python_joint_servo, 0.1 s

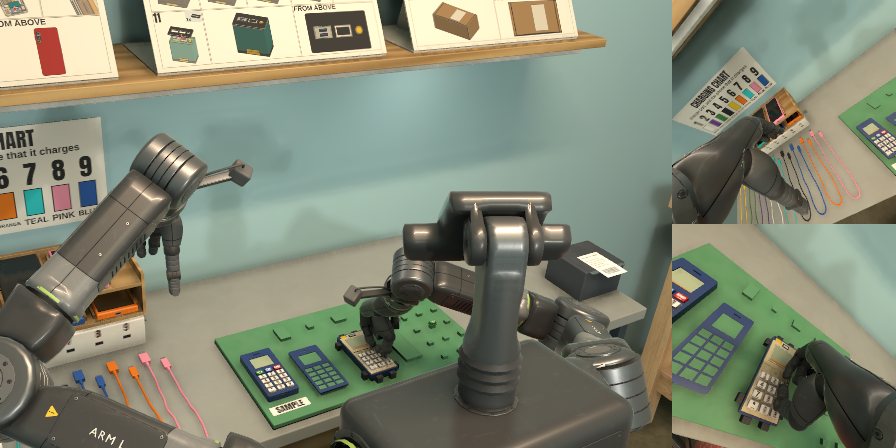R joints 66 42 -57 115 47 -100 62, 481 -178 29, -16 -2 -99, 98 -10 -16, 1, tips 17 35 106, 18 59 108, 6 44 74, -9 40 66, -22 39 59. L joints 114 49 -67 106 80 -101 53, 480 216 303, 0 0 -100, -100 0 0, 96, tips 15 12 123, 21 -106 124, 4 -106 125, -13 -107 122, -28 -104 102. Torso joints 233. Base. Camera -423 478 864, 76 -46 -46, -49 -87 6
right.servo_j([1.150, 0.733, -0.994, 2.014, 0.828, -1.739, 1.085])
right.gripper.move(0.001)
right.move_thumb(0.017, 0.035, 0.106)
right.move_index(0.018, 0.059, 0.108)
right.move_middle(0.006, 0.044, 0.074)
right.move_ring(-0.009, 0.040, 0.066)
right.move_little(-0.022, 0.039, 0.059)
left.servo_j([1.988, 0.853, -1.173, 1.845, 1.401, -1.768, 0.932])
left.gripper.move(0.096)
left.move_thumb(0.015, 0.012, 0.123)
left.move_index(0.021, -0.106, 0.124)
left.move_middle(0.004, -0.106, 0.125)
left.move_ring(-0.013, -0.107, 0.122)
left.move_little(-0.028, -0.104, 0.102)
torso.move(0.233)
base.move(0.000, 0.000, 0.000)

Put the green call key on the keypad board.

right.servo_j([1.158, 0.730, -0.990, 2.012, 0.834, -1.746, 1.082])
right.move_index(0.018, 0.059, 0.107)
right.move_middle(0.006, 0.043, 0.074)
right.move_ring(-0.010, 0.040, 0.066)
right.move_little(-0.021, 0.039, 0.060)
